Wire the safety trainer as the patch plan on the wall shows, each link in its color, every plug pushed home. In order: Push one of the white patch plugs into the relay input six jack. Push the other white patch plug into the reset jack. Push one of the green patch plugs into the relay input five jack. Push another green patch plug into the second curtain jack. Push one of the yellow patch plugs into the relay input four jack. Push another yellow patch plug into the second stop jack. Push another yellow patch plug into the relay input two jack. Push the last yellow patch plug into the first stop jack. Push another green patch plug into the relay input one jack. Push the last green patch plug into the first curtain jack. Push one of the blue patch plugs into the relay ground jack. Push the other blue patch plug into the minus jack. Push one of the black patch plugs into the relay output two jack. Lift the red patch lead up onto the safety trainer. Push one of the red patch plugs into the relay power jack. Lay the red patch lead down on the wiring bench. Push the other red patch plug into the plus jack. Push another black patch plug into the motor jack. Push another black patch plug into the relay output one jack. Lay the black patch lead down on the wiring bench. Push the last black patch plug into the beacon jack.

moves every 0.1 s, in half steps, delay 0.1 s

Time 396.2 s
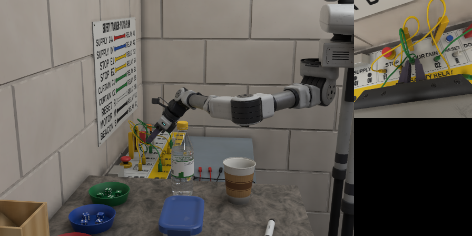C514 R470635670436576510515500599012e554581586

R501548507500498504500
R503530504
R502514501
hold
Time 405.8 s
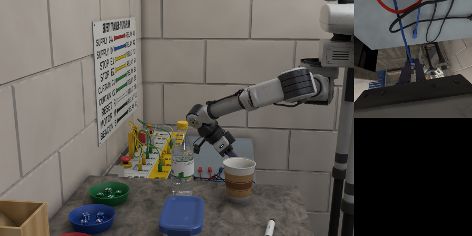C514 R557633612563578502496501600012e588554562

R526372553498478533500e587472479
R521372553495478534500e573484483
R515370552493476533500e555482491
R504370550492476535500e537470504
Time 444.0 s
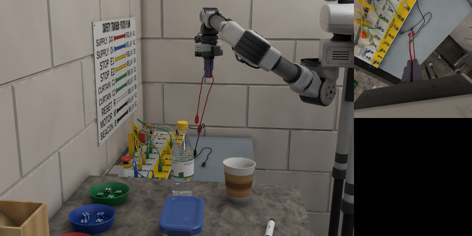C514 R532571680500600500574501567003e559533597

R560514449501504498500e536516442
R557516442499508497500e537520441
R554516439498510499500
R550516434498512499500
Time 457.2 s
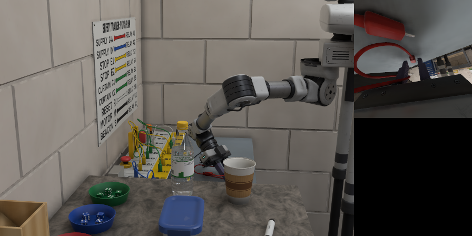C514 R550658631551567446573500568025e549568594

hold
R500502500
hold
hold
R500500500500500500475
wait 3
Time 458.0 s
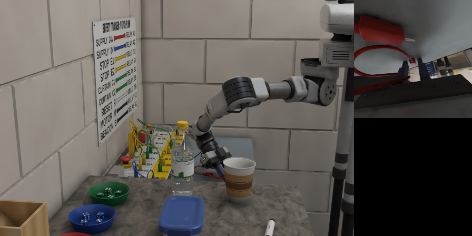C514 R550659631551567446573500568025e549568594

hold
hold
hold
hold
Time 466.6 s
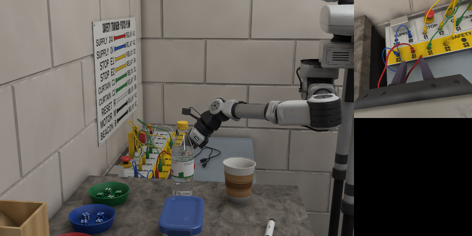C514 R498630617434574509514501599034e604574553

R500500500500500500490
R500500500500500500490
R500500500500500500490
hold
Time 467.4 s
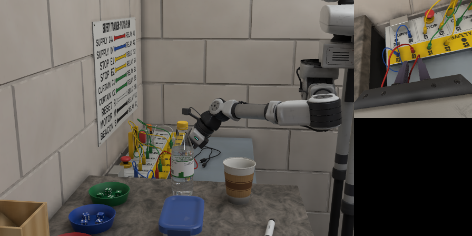C514 R498631617434574509514501599024e604574553

R500500500500500500493
R500500500500500500493
R500500500500500500493
hold
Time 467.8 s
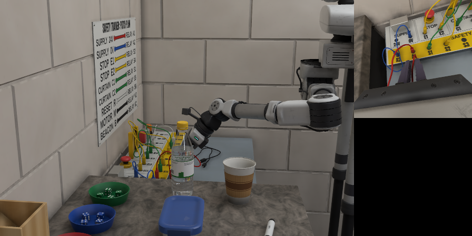C514 R498631617434575509514501599006e604574553

R500500500500500500495
hold
hold
hold
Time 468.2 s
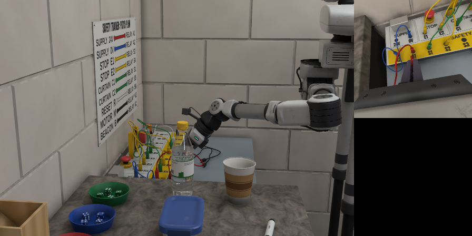C514 R498631617434575509514501599003e604574553

hold
hold
hold
R505498503500506496500
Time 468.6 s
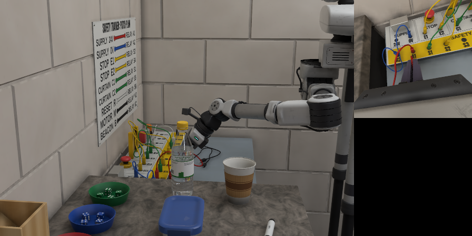C514 R498631617434575509514501599003e604574553

R514496508500514491500
R525492513499524486500
R533490518496532482500
R541488525492542477500
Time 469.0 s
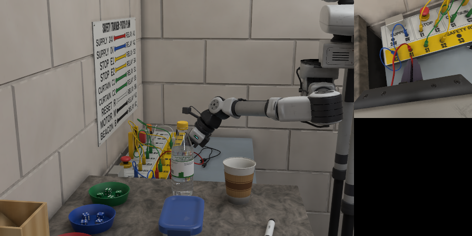C514 R501630619439578514522500598003e605570553

R550488530488550473500
R553488532484556471500
R555492533483556472500e472464514
R552494533482558474500e468474512
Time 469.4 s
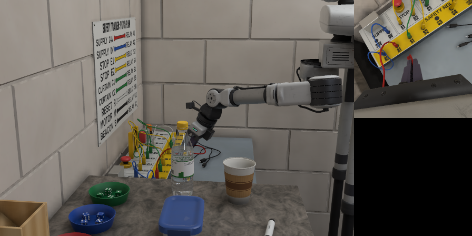C514 R510627624460589524552501585003e603559555

R552496531482558479500e464478516
R547500530480560482500e461484517
R544504531478560486500e457482520
R540508531479560488500e453486522
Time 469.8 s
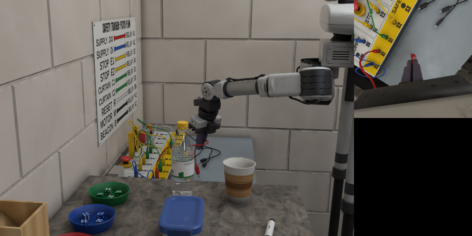C514 R521627630484596523582500557003e597554558

R536510531480560491500e453488522
R534514525481560494500e458488523
R532518520479560497500
R528530506480560498500
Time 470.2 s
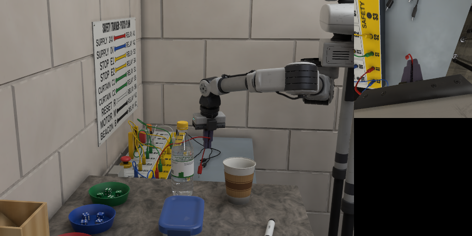C514 R528629636498599512598500518003e587552562

R521540491484558500500
R510550469490544501500
R501554453495530502500e518520485
R491556445497520501500e521522482
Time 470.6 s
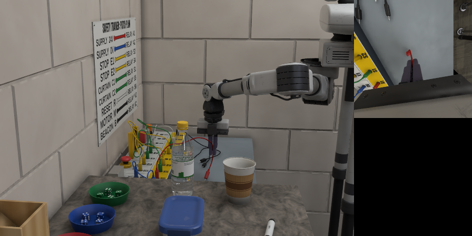C514 R533636635500600501598500479003e584554564

R488556448499516502500e517526486
R486556456499510502500
R486556458500506500500
R488550464
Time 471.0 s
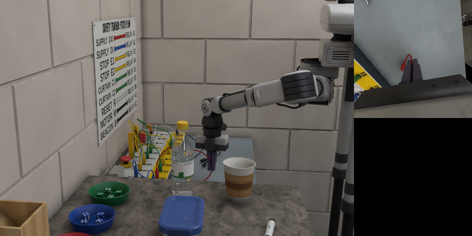C514 R531648625500600500595500468003e587559561

R491542467
R494530478
R498520487
R498510495
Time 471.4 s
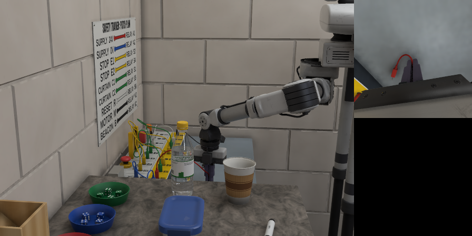C514 R529656618500600500594500467003e588565559

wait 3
R500500500500500500540
R500500500500500500540
R500500500500500500540
R500500500500500500540
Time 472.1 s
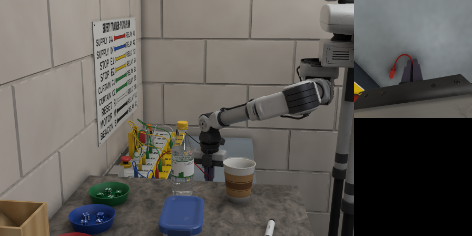C514 R528658618500600500594500467003e589566559

R500500500500500500540
R500500500500500500537
hold
hold
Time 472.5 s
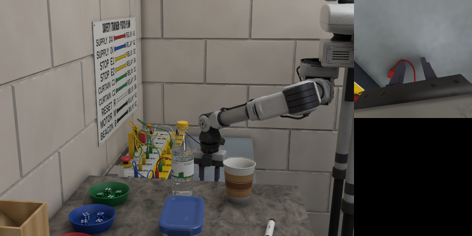C514 R528658618500600500594500467043e589566559

hold
hold
R500494500
R500486500
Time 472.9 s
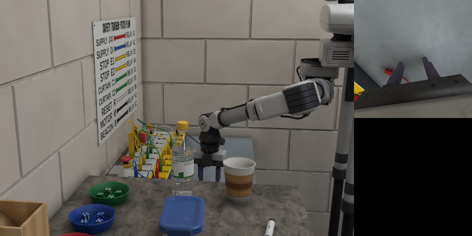C514 R528658618500600500594500467050e589566559

R500470500e504476502
R498454499
R498440499
R500434500
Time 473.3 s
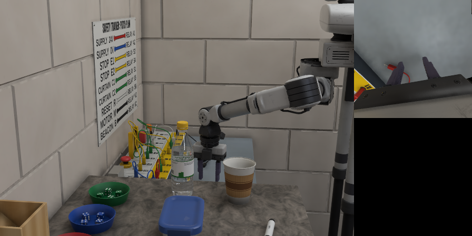C514 R528651617500600500594500467050e589562559

R502434501
R500442500e511464504
R500456500
R500472500
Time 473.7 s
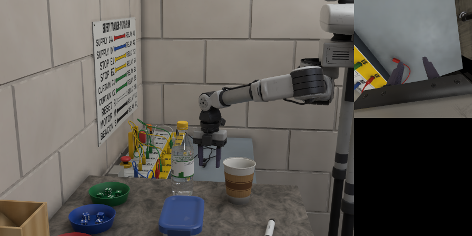C514 R528638617500600500594500467050e593555559

R500486500
hold
hold
hold
R500490500497492501475
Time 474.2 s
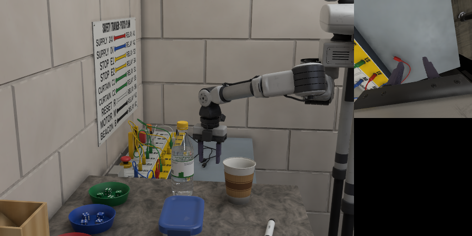C514 R528635617500600500594500467050e593553559

R498478499497482501500
R496466500495468502500
R494458499492454502500e496482507
R489446499488440500500e485486510
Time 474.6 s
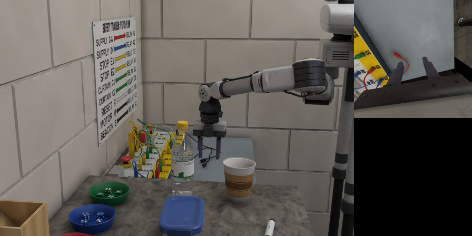C514 R528630617499600497598500482044e593550560

R488440500487428499500e476500510
R488442498486422497500e470490518
R490452497487420495500e471496516
R491460495486420492500e468498517
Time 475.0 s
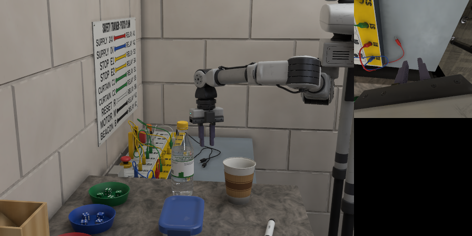C514 R526619617504599489595500532025e590548562

R491470495487422491500e466494520
R489478494488422489500e469482524
R490486497490420490500e474480522
R490490497491420488500e476486519
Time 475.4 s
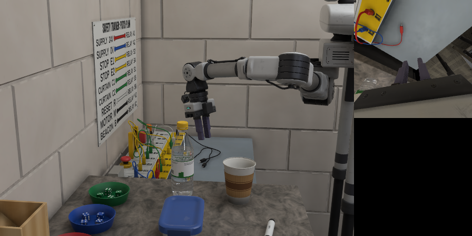C514 R524613616518597486563499577025e583546566

R491494495493422487500e480492516
R490498492496422486500e485498510
R489502494499420486500e490502506
R491502495499420486500e495506502
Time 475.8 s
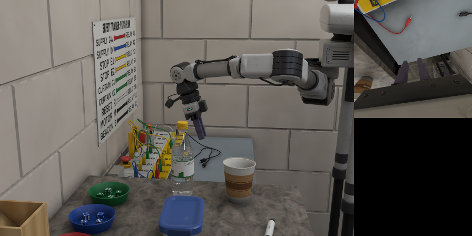C514 R522612615532595496513500599025e579544570

R491506495501422485500e503510495
R491508495503422486500e508512489
R491512495505420487500e516512484
R492516498508420489500e525526475
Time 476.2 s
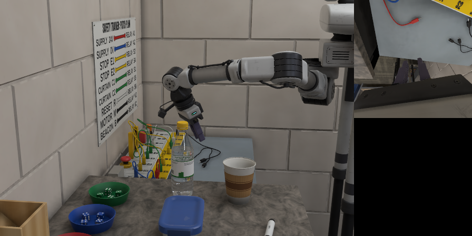C514 R520613614538591517458500591025e579546569

R490520497510422490500e535544465
R489524496512422491500
R490528497512422491500
R490536497513420493500
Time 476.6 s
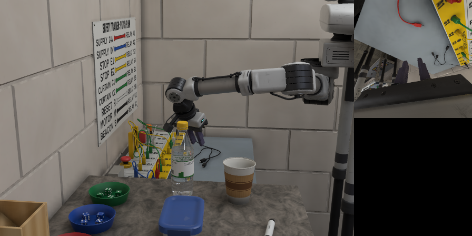C514 R518618614528586542417500555025e586553563

R490542497514420496500e566522468
R490558497514420499500e569524470
R490570497515422501500e570528472
R489584496515424501500e566536475
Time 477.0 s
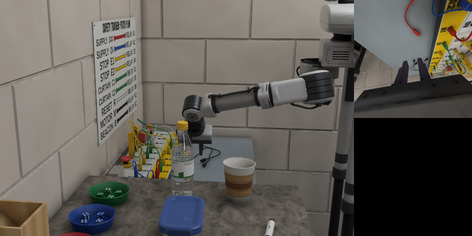C514 R516628613501581559400500502025e598557556

R487590495514428503500e554534481
R488588498510440503500
R490578501507456504500
R493558505503476504500
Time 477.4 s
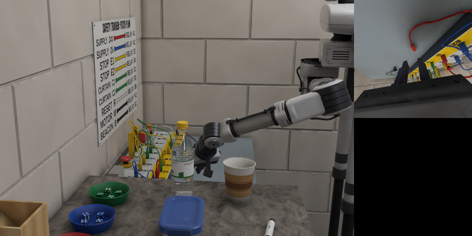C514 R513645613472575560409501458025e608564552

R494540506501490503500
R497520505
hold
hold
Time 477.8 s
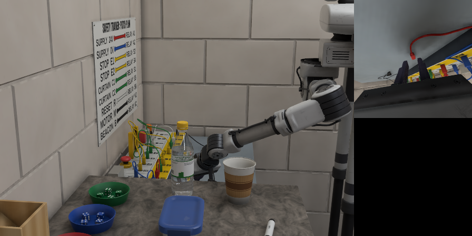C514 R512652614467574558413500451025e608568552

hold
R494506506
R490516515
R486522522
R486524522
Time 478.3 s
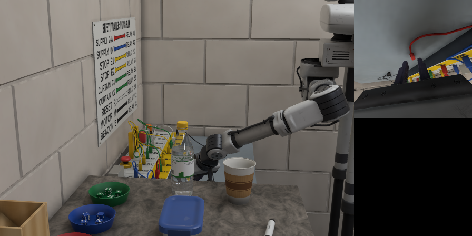C514 R511653615467574558413500451025e606569552

R489522517
R493522512
R498516508
R498510504
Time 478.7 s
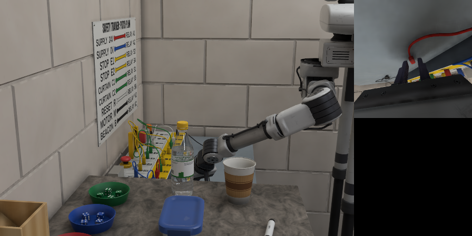C514 R509658619467574558413500451025e602572553

hold
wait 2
R500500500500500500475
hold
hold
